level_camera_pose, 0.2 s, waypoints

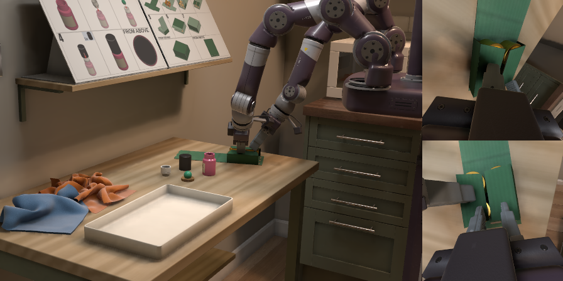R 167 505 1935, -54 84 8, 15 0 99, 30. L 118 511 1900, 3 82 57, 11 -57 81, 0. Base. Camera 560, 1 25 97, 100 -3 0
R542626734446584508515500599030 L529628725503582557511443581000 B500500500

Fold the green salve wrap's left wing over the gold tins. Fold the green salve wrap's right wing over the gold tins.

R541626733446584504515505599030 L530628725504582557511443581000
